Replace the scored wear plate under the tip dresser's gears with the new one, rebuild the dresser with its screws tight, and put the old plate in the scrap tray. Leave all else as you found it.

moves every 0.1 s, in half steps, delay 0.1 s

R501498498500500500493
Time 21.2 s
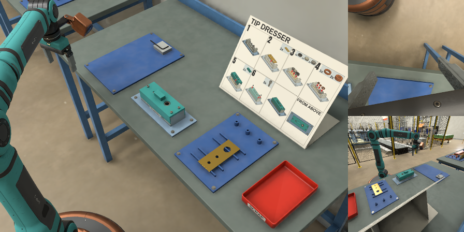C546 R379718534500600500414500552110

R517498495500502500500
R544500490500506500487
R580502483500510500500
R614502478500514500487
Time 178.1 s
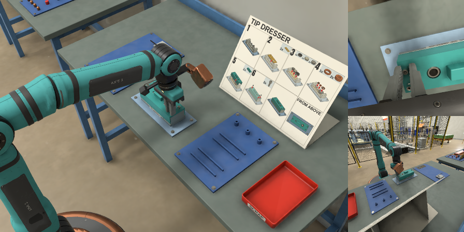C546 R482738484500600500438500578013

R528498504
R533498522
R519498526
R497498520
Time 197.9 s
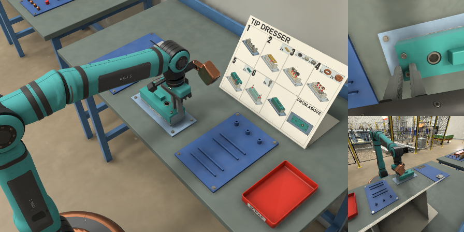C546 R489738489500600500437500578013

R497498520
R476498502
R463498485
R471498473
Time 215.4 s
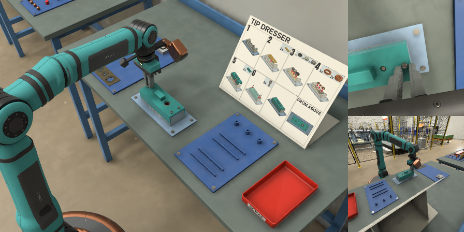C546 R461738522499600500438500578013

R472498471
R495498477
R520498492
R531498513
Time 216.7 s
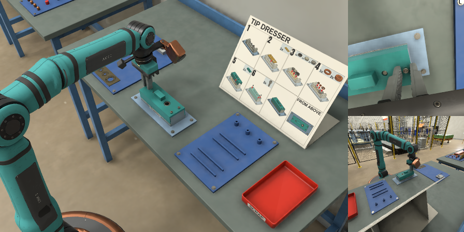C546 R460738521500600500438500578016

hold
R499496497500524500484
R499496497500552500500
R498496499500590500500
R498496499500618500500
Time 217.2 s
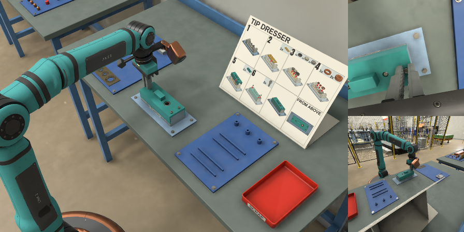C546 R460738521500600500446500584009

R498496499500636500500
R498496499500646500500
R499496497498648499500
R499496497498648499500
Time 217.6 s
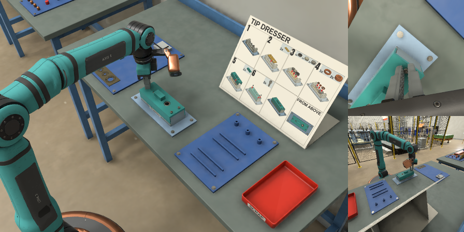C546 R460738521500600501510499599009

R499498497498616499500
R499498497500574500510
R499498497499534502507
hold
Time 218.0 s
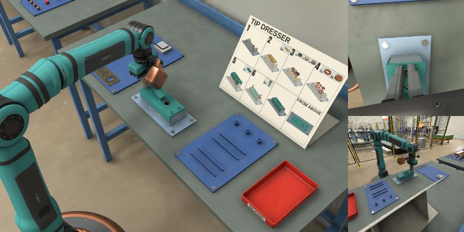C546 R460738521501600500570499571017

hold
hold
hold
hold
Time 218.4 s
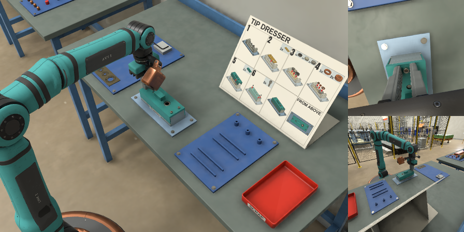C546 R460738521500600500574500568015

hold
R499474497
R498454506500494500500
R494450536497462508500
R488464570495424515500
R485482603488390523500
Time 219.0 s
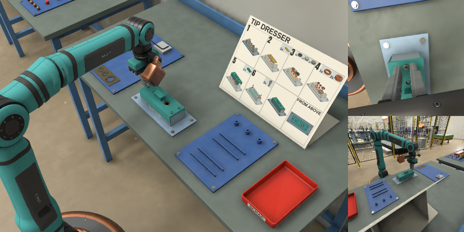C546 R459733522499600500570501571015

R484494617484372526503
R482496623479364524500
R484498624476360521500
R488496625473360516500
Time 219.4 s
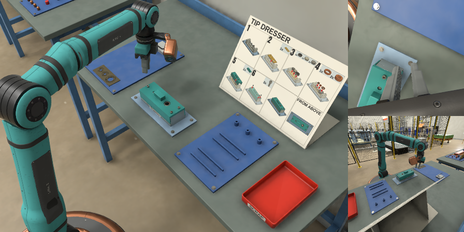C546 R458731539490599488514513598018

R492498626469360510500
R495496630469360504500
R497496630467360497503
R498496633469360491500
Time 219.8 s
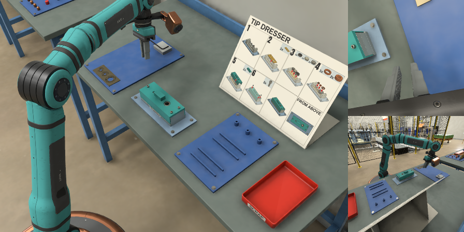C546 R456731559501595468442527577018

R501496636471360486500
R504494641476358479500
R503496643479360476500
R502508634484372473500
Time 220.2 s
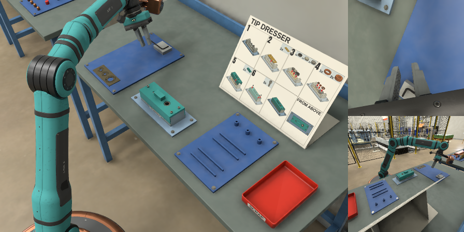C546 R456731581533588466408539511021

R501526619490390475500
R501542583496422482500
R500546549500452489500
R500536519502478494500
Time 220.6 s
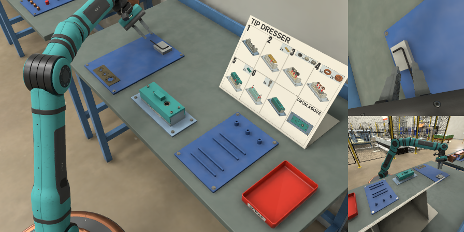C546 R457734600559580489426548453021

hold
hold
R501500498
hold
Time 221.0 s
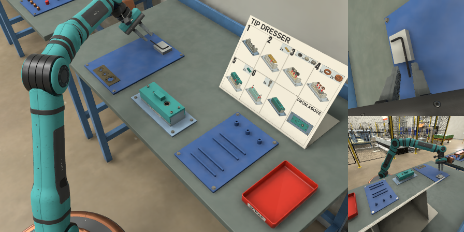C546 R456739603561579495432550446021

hold
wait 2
R504496495
hold
hold
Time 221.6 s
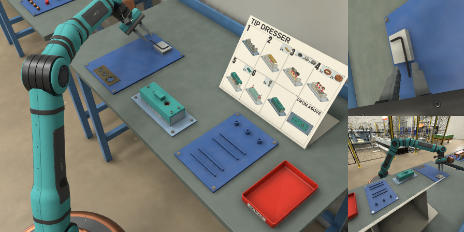C546 R457739603561579495432550447021

hold
hold
R502510507500500500497
R505524517500500500495
R510538520
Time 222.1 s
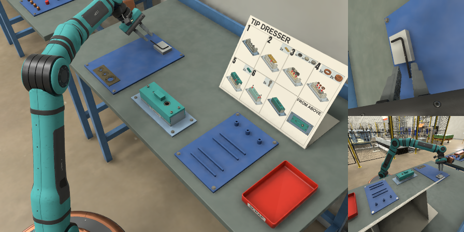C546 R457739603561579495432550447018

R512542519
R518538510
R520532503
R517520500
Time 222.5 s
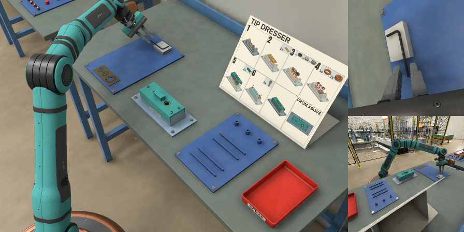C546 R458745606561579495432550447016

hold
hold
R501500498
R501498496500498500484
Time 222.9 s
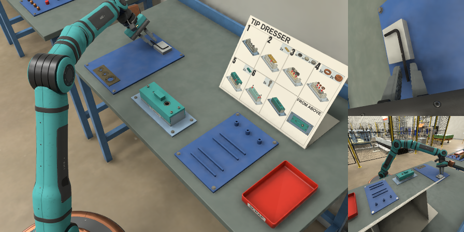C546 R461748606561579495432550447016

hold
hold
hold
hold
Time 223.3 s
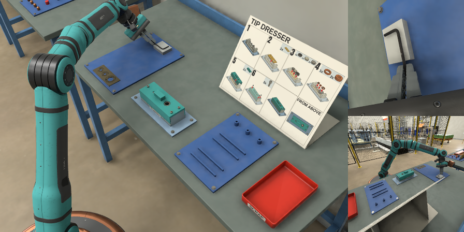C546 R461748606562579495432550446004

hold
R499476497
R499452496
R496418488499496504500
R489398471493488513500
R476406430482468528500
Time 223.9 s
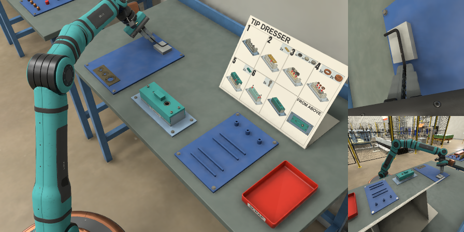C546 R460743606561579495432549446004

R462428389468448542500
R455450355453432549500
R452464339444426552500
R455472332435424547500
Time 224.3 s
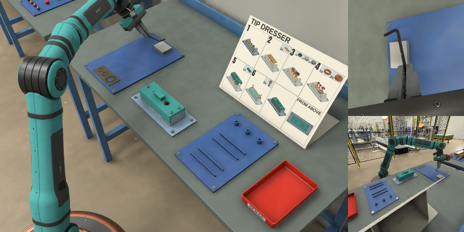C546 R456731592548588496440529425004

R459476327429424541500
R465478322424424530500
R469478322421422521500
R475480322416422509500
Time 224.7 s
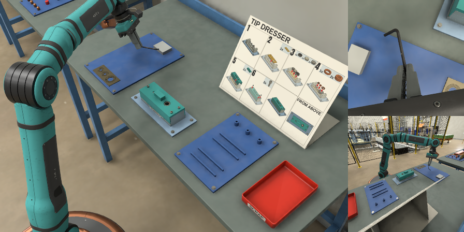C546 R449727566533592480476487404004

R482480322416424498500
R488480322418424486500
R494482324421424477500
R497486327426426468500
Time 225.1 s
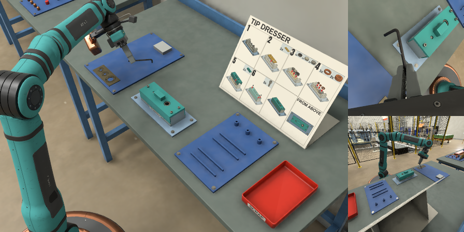C546 R446724539545579458515447417004

R503494340435430462500
R504512379452446468500
R504528423467464478500
R502528463
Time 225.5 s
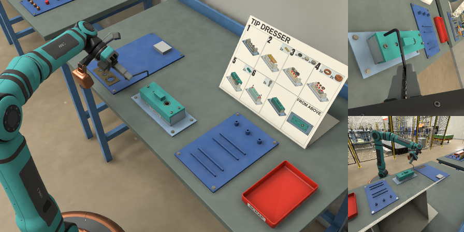C546 R446723514573552457529418450004

hold
R498506493
hold
hold
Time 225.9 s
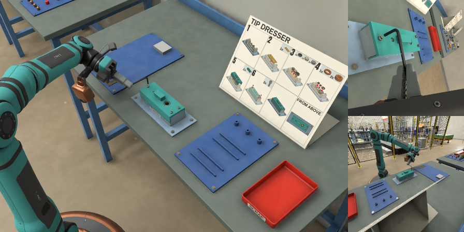C546 R446727509579546459529413459004

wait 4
R499500497
hold
hold
hold
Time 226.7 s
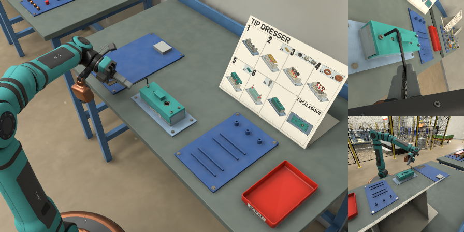C546 R446727509579545459529413459004

R500504500
R500510500
R498512499
R498510499
hold
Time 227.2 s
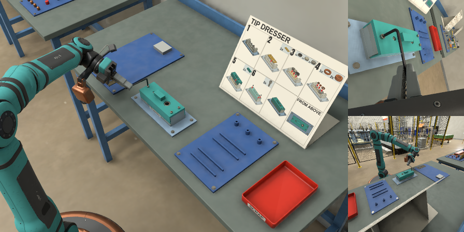C546 R446729509579545459529413459004

R498502499
R499500497500504500500
R499500497500508500500
R495500502500516500500
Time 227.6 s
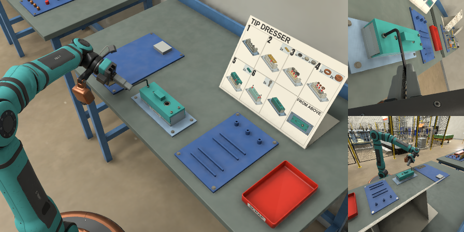C546 R445729510579545459528413459004

R492502510500522500500
R491502514500528500500
R490500516500530500500
R490500516499530502500
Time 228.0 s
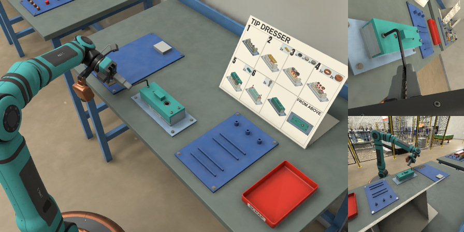C546 R445730511575545451523413456004

R491498514500528500500
R495500507500514500500
R499500497500498500500
R503500491502486501500
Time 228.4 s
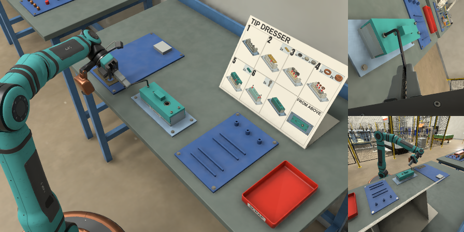C546 R443730513566545440517413453004

R504500489501482503500
R503500491499486502500
hold
hold
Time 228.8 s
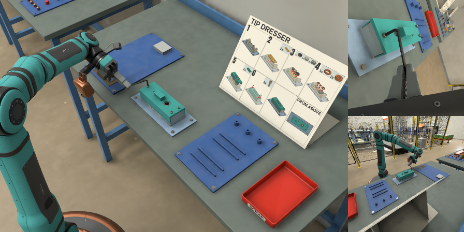C546 R444730512571545445520413455004

hold
R497506497506500489500
R495512496511500481513
R495512496511500481500
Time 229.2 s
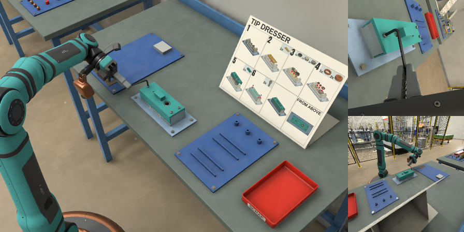C546 R444731512572544446520413455004

hold
hold
R501498498503498499500
R503498499511498504500
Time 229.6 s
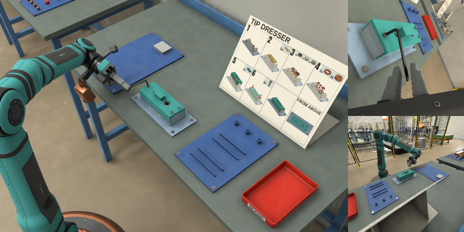C546 R443732512575540448512414451017

R503500499524496510500
R504500499541494521500
R506500502558492529500
R507500505573490534500
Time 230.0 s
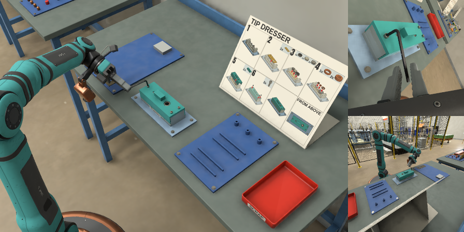C546 R444733512574548454517420443017

R509500505582488537500
R508500507588488539500
R507498509586488539500
R506498508577490535500
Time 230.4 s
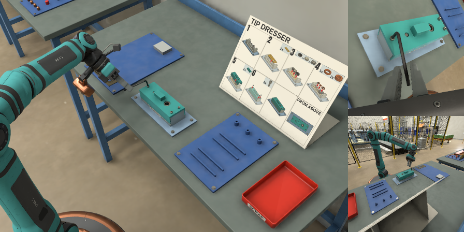C546 R445734513564575483532453418017

R504496508566490529500
R502496505548492521500
R501496503531496513483
hold
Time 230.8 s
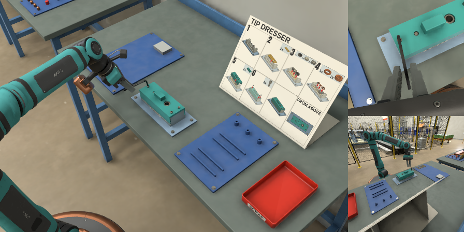C546 R446734514550585516541492409017

hold
hold
hold
hold
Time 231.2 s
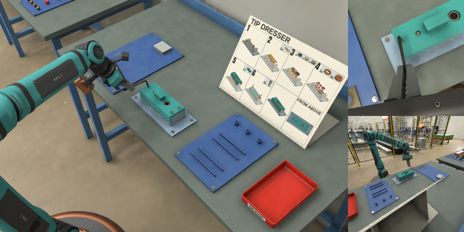C546 R446733514548585522542500409004

R501492504495506513500
R499486510491516525500
R497486516491526525500
R495490520495534515500
R495496521498538506500
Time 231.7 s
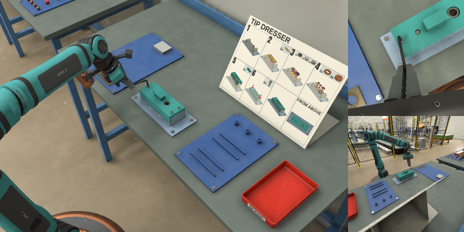C546 R446732516541590516536500407004

R494498523499542502500
R495498526502546501500
R496498528502550501500
R500500530502554501500
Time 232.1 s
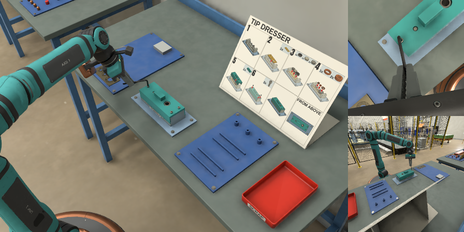C546 R445731519541591505514499401004

R501500532503556499500
R503500533503558499500
R508500532503560499500
R512500534502562501500
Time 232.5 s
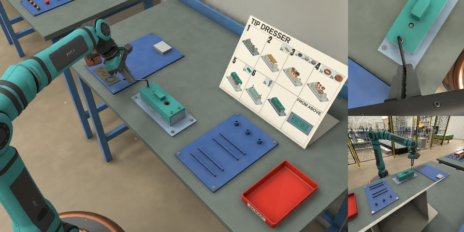C546 R445731523541591492483499401004

R514500532502564501500
R518500534503566499500
R520500533503566499500
R525500530503568499500
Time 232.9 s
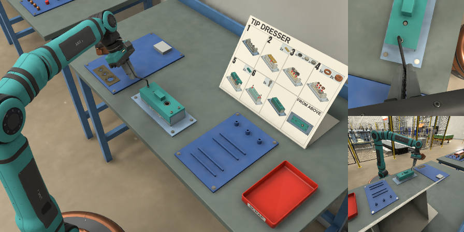C546 R447731528536591479451499413004

R528500529503568499500
R531500526503570499500
R534500523503570499500
R538500520503570499500
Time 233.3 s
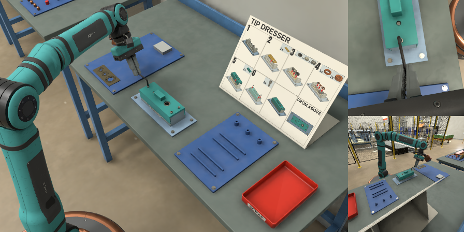C546 R450731532525591467422499437004

R539500516503568499500
R540500512503568497500
R542500508501568496500
R543500504501568496500
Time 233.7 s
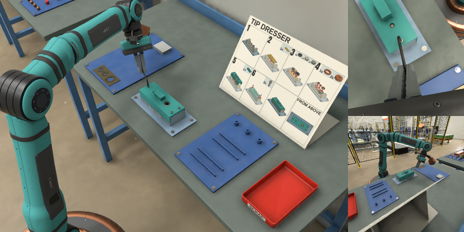C546 R455731535511591460405499470004

R542500500501568496500
R542500496501566496500
R542500494501566496500
R542500489501564496500
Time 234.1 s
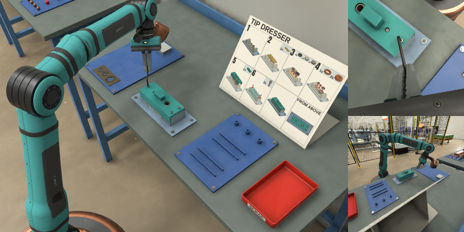C546 R460731536497591458400499505004

R541500487501564498500
R538500482501562496500
R537500479499560496500
R534500476499558496500
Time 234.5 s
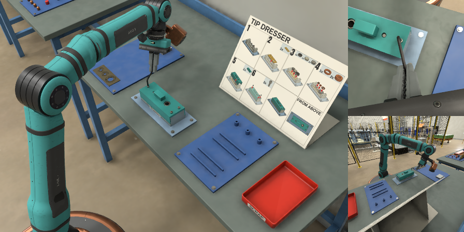C546 R465731535483591462407498538004

R532500475499556497500
R529500472499554497500
R527500471499550497500
R525500471497548497500
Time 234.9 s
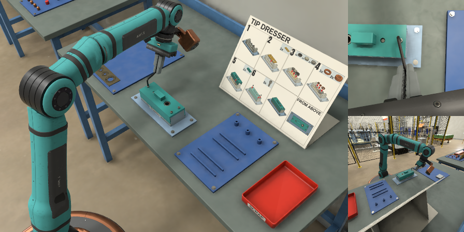C546 R469731533473591469422498563004

R521500469497546497500
R519500469497544497500
R518500468497542497500
R516500467496540499500
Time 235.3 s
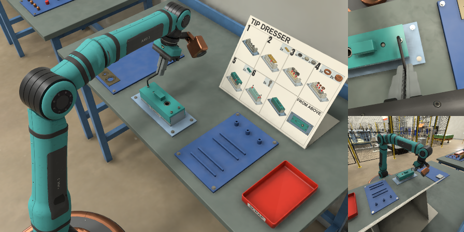C546 R471731530466591477440498580004

R515500469496538499500
R513500469496534499500
R511500470494530498500
R508500471494528498500
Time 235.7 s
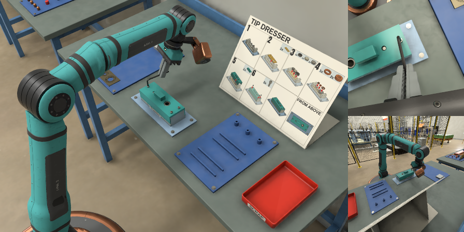C546 R473731528462591484456498590004

R507500473494524498500
R507500475496518499500
hold
hold
